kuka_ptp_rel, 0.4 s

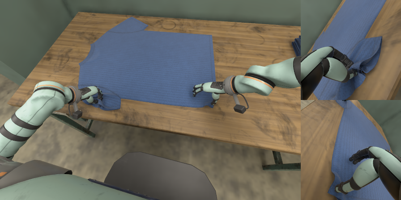R joints 117 51 -138 112 -101 -4 -159, 455 -114 28, 0 0 -100, 35 94 0, 65, tips 13 1 105, 18 79 106, 3 80 105. L joints -12 50 7 136 68 -80 33, 353 324 13, 0 0 -100, -95 30 0, 0, tips 12 -36 103, 17 -48 105, 3 -47 104. Torso joints 209. Base. Head 14 52. Camera 148 19 512, 46 15 -88, 24 -97 -4

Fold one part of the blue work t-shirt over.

R: PTP_REL {A1 -3.59, A2 0.97, A3 3.11, A4 -0.87, A5 -1.41, A6 2.41, A7 -1.92}
R: GRIP(58.0)
R: SET_thumb({thumb_x 0.0, thumb_y -3.8, thumb_z -0.7})
R: SET_index({index_x 0.7, index_y 2.4, index_z -0.8})
R: SET_middle({middle_x 0.0, middle_y -1.6, middle_z 0.0})
L: PTP_REL {A1 -0.11, A2 -0.20, A3 -0.14, A4 -0.24, A5 -0.20, A6 0.24, A7 -0.35}
SET_torso({t1 1.4})
